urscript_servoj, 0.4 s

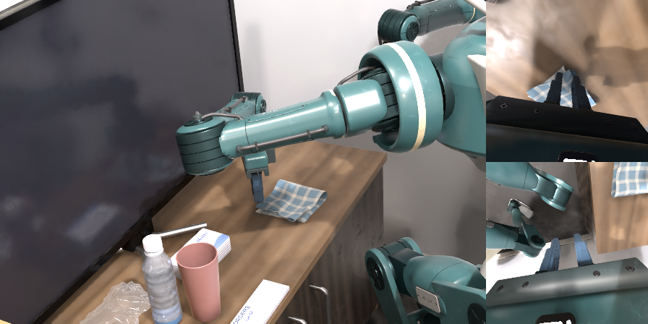R joints 90 -8 -83 107 92 -96 160, 249 112 695, 0 0 -100, 72 70 0, 26. L joints 50 82 -68 114 77 -76 114, 358 391 547, 0 0 -100, 99 -15 0, 18. Torso joints 92. Camera -954 711 1421, 84 -19 -51, -28 -95 -11
servoj([1.5663, -0.1344, -1.4511, 1.8640, 1.5992, -1.6829, 2.7998]) # right
rq_move(195) # right
servoj([0.8739, 1.4240, -1.1936, 1.9912, 1.3526, -1.3198, 1.9977]) # left
rq_move(214) # left
set_torso([0.092])

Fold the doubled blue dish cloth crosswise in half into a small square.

servoj([0.8775, 1.4267, -1.1897, 1.9945, 1.3544, -1.3250, 1.9802]) # left
rq_move(200) # left
